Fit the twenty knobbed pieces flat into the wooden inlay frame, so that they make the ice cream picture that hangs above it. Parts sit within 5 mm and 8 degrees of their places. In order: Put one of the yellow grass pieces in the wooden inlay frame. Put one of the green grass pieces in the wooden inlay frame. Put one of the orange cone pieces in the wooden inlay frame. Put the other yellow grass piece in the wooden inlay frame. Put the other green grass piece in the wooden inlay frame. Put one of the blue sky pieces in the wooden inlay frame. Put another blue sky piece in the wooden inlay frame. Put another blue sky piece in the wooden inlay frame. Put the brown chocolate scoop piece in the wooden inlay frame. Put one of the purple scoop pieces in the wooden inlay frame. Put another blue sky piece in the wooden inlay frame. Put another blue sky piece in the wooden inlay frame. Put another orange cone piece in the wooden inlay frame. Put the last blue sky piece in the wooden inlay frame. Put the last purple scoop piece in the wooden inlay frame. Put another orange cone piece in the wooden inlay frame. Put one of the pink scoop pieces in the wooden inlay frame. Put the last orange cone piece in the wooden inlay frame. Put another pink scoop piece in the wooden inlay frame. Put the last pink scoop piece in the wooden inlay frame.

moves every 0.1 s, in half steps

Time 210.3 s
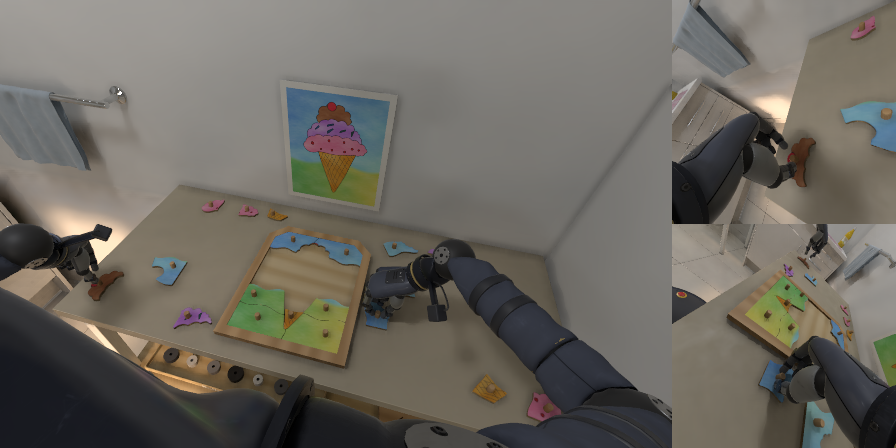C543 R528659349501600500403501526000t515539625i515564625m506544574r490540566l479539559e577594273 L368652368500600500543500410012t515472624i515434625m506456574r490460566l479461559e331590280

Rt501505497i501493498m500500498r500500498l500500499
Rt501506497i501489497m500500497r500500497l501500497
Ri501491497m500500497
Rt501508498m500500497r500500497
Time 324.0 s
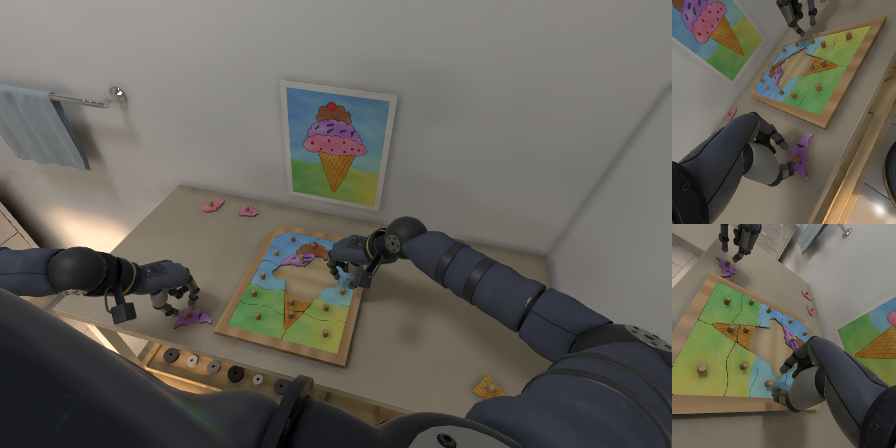C543 R508647362499600503420497560012t515527624i515566626m506543574r490541566l479539559e576584286 L424652347500600500430500429009t515470625i515436625m506456574r490460566l479460559e333582306

hold
R500500500
hold
Re498510496
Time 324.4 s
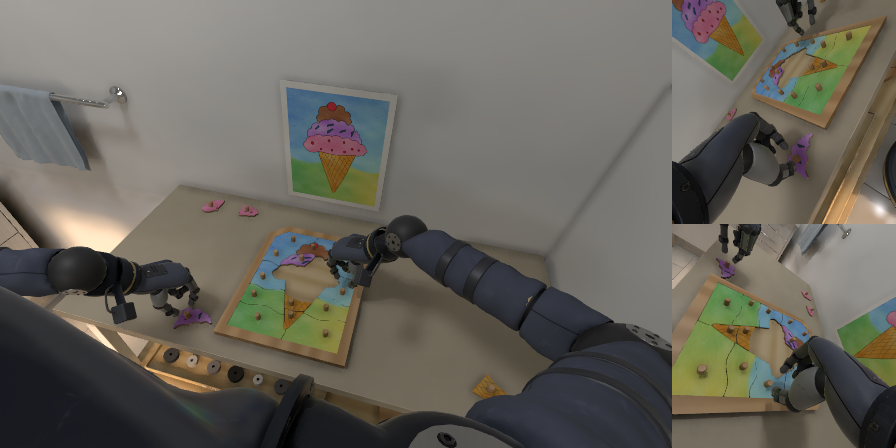C543 R508647362499600503420497560012t515527624i515566626m506543574r490541566l479539559e577584286 L424652347500600500430500429009t515470625i515436625m506456574r490460566l479460559e333582306

Re490532486
Re482548481
Re476554479
Re473554479
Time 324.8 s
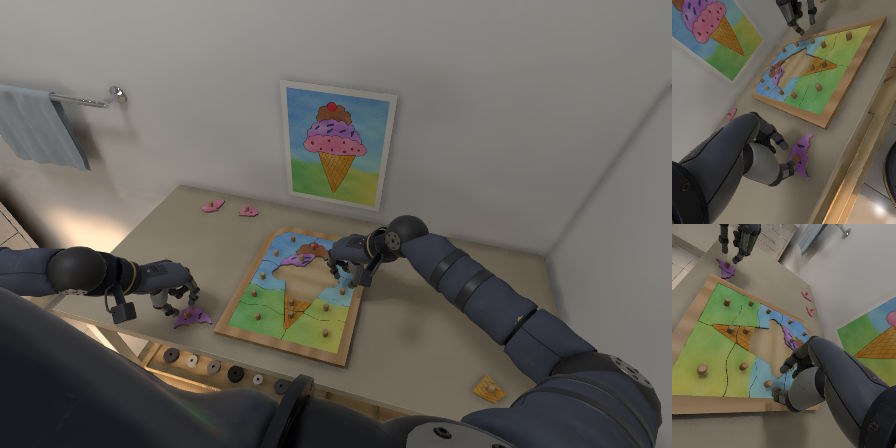C543 R508647362499600503420497560012t515527624i515566626m506543574r490541566l479539559e573593283 L424652347500600500430500429009t515470625i515436625m506456574r490460566l479460559e333582306

Re469554482
Re466552482
Re461552483
Re455550484
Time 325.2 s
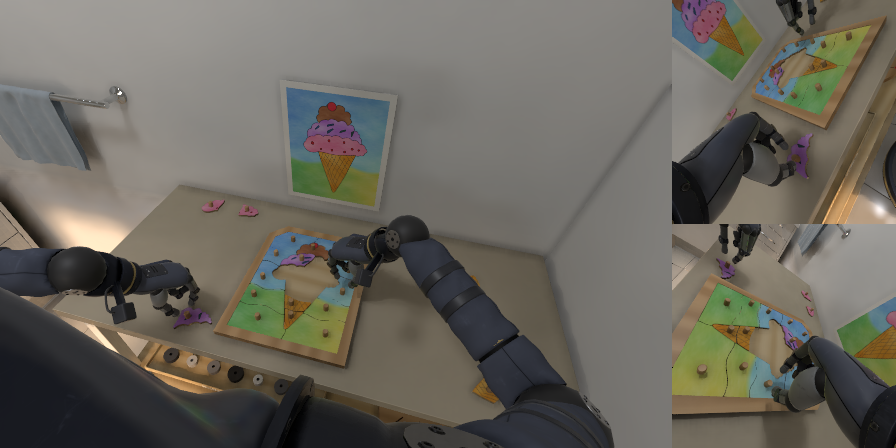C543 R508647362499600503420497560012t515527624i515566626m506543574r490541566l479539559e566605278 L424652347500600500430500429009t515470625i515436625m506456574r490460566l479460559e333582306

Re450550486
Re446548488
Re442546490
Re447536493
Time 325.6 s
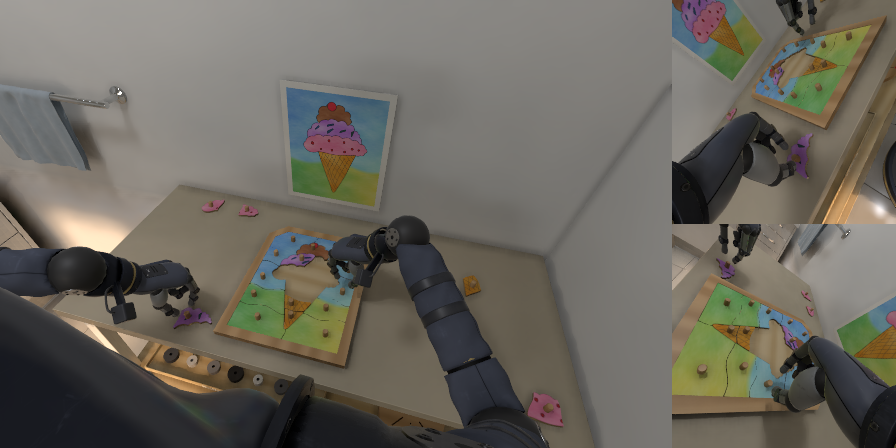C543 R508647362498600503420497560012t515528624i515566626m506543574r490541566l479539559e554616275 L424652347500600500430500429009t515470625i515436625m506456574r490460566l479460559e333582306

hold
hold
hold
R510498492500504500500
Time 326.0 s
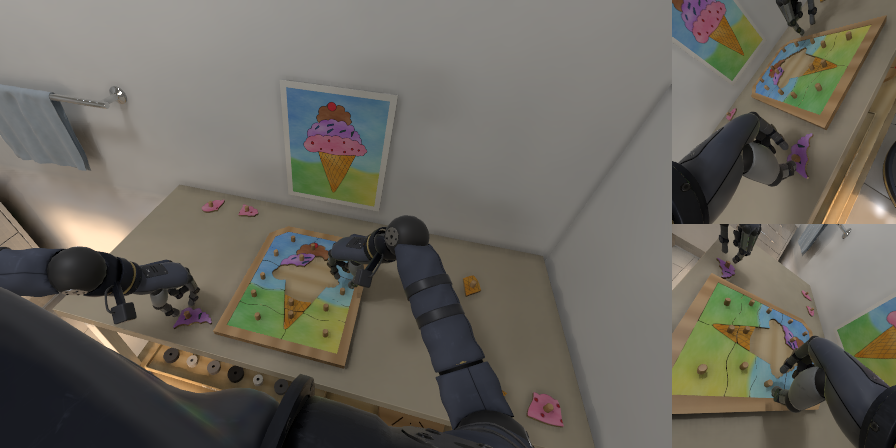C543 R508647362499600503420497560012t515528624i515566626m506543574r490541566l479539559e550618275 L424652347500600500430500429009t515470625i515436625m506456574r490460566l479460559e333582306

R523496484500506500500
R538496472500510500500
R549498463500514500500
R560498453498516499500e526500440
